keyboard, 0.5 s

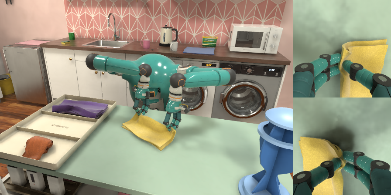R -28 553 1029, -10 99 -9, 70 13 70, 1, tips 0 -10 143, 12 8 145, -12 9 146. L 121 552 878, -9 99 -9, -71 -12 -70, 0, tips 0 9 143, 12 -8 145, -12 -9 146. Base. Camera 1408, 0 41 91, 100 -1 0

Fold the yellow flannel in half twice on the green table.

R> d18 f13 w18 k6 j5 x1 L> d19 f14 w18 k5 j5 x1
